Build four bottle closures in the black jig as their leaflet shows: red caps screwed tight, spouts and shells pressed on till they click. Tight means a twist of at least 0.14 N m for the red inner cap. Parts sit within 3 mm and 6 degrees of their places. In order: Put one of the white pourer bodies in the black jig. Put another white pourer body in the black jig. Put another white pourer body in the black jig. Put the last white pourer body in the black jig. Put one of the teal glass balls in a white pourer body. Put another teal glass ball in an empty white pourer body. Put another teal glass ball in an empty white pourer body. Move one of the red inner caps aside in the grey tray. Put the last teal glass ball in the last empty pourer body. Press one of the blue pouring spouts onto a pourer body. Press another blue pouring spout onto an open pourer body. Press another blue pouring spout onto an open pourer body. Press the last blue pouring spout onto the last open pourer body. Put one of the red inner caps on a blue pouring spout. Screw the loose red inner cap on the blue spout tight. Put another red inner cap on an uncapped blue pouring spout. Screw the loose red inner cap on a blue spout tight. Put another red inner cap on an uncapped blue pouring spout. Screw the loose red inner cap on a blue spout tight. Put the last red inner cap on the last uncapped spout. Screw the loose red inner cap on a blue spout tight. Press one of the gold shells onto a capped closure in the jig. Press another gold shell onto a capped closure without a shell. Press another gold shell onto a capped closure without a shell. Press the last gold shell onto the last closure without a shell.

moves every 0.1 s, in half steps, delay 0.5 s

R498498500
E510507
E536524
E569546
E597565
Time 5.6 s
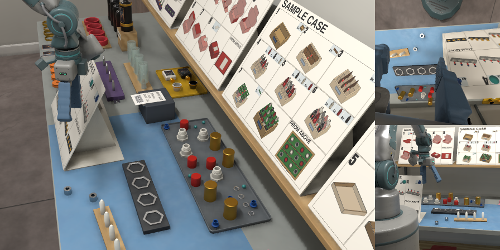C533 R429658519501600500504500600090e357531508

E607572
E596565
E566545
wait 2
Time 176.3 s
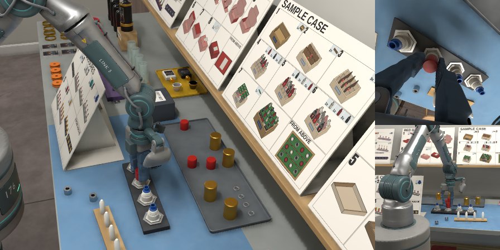C533 R476706501500600500554500416029e413571503

hold
hold
R498484499
R499468497
R500454500
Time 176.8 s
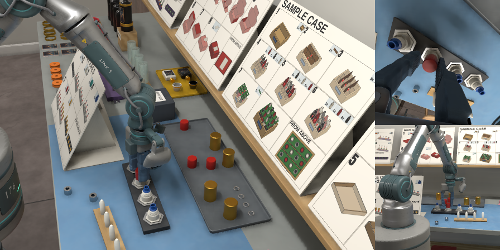C533 R476706500500600500554500416038e413571503

R500452504500498500500
R498464518499488502500
R495482533498476503500
R495496550497462505500
R495500562494454505500
R495502571493448505500
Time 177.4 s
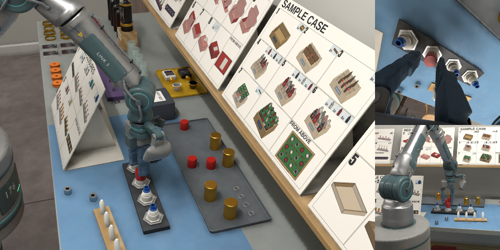C533 R476700500500600500554500416038e410568503

R493504575494444505500
R493504576494442505500
R494504576493442504500
R498504576493442503500
R500504574492442503500
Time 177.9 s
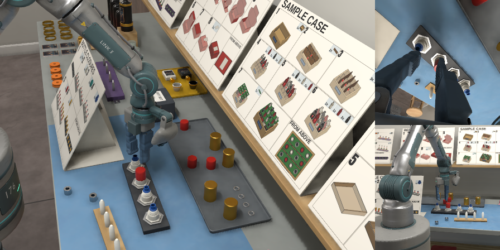C533 R476697512497600495576499436038e408567509

R506504572492442500500
R512502571494444499500
R518504568494444498500
R524504565492444499500
R530504565492442498500
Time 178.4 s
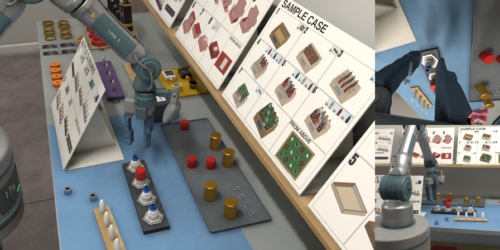C533 R475699532498599486599500483038e409569522

R536502566493442496500
R540504563494442493500
R541504561495444493500
R545504560495444494500
R547502561495442493500
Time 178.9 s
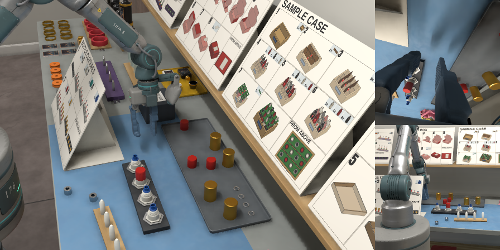C533 R480700551507598479594500535038e410574534

R551502562498442491500
R551502560499442491500
R549502557499446491500
R544502550499452492500
R537500542500460494500
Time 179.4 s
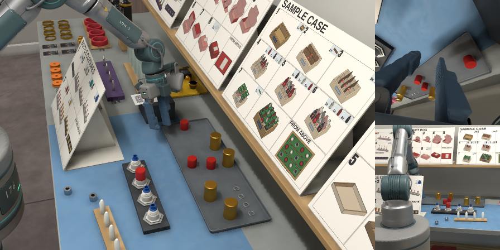C533 R491702568522596481564501577038e411580544

R529500534501468494500
R520500525501476494500
R514498515502484496500
R506498506502492498500
R500496500
